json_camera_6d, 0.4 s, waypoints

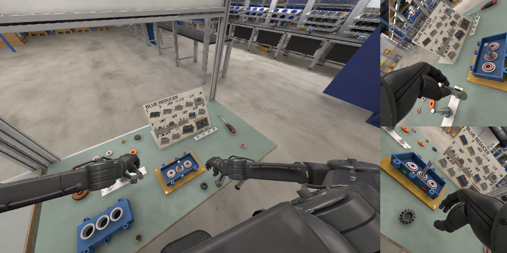R 108 224 636, 0 70 71, -53 -60 59, 27, tips 13 19 105, 20 59 105, 5 59 106, -9 34 55, -18 33 50. L -236 182 546, -4 68 73, -5 73 -68, 6, tips 13 -32 105, 19 -49 105, 4 -51 106, -9 -36 47, -18 -35 42. Base. Head -20 45. Camera 1562, 0 -70 -71
{"right": {"position": [0.108, 0.224, 0.636], "rotation": [-0.845, 0.379, -0.377, -0.535, -0.601, 0.594], "gripper": 0.027, "thumb": [0.013, 0.019, 0.105], "index": [0.020, 0.059, 0.105], "middle": [0.005, 0.059, 0.106], "ring": [-0.009, 0.034, 0.055], "little": [-0.018, 0.033, 0.050]}, "left": {"position": [-0.236, 0.182, 0.546], "rotation": [0.998, 0.062, -0.005, -0.049, 0.731, -0.680], "gripper": 0.006, "thumb": [0.013, -0.032, 0.105], "index": [0.019, -0.049, 0.105], "middle": [0.004, -0.051, 0.106], "ring": [-0.009, -0.036, 0.047], "little": [-0.018, -0.035, 0.042]}, "base": [0.000, 0.000, 0.000], "head": [-0.352, 0.793]}

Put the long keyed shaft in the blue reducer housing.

{"right": {"position": [0.109, 0.224, 0.636], "rotation": [-0.845, 0.380, -0.377, -0.535, -0.601, 0.594], "gripper": 0.027, "thumb": [0.013, 0.019, 0.105], "index": [0.020, 0.059, 0.105], "middle": [0.005, 0.059, 0.105], "ring": [-0.009, 0.034, 0.055], "little": [-0.018, 0.033, 0.050]}, "left": {"position": [-0.135, 0.141, 0.555], "rotation": [0.920, 0.297, -0.256, -0.391, 0.661, -0.641], "gripper": 0.000, "thumb": [0.014, -0.046, 0.100], "index": [0.018, -0.043, 0.103], "middle": [0.004, -0.042, 0.102], "ring": [-0.009, -0.036, 0.046], "little": [-0.018, -0.035, 0.042]}, "base": [0.000, 0.000, 0.000], "head": [-0.352, 0.793]}
